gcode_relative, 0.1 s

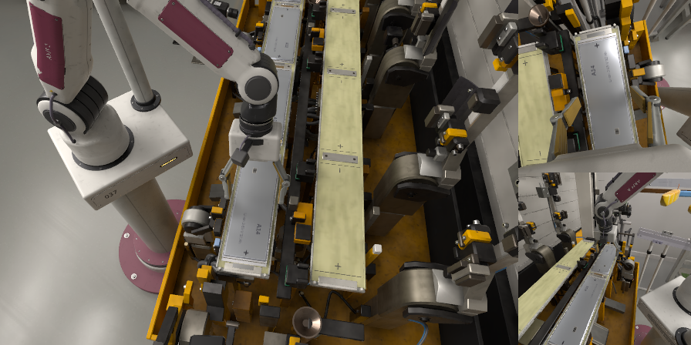R 430 219 346, 24 -21 -95, -69 -73 -2, 108. Camera 713 14 1014, -41 32 -85, 60 80 1

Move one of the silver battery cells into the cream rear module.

G4 P0
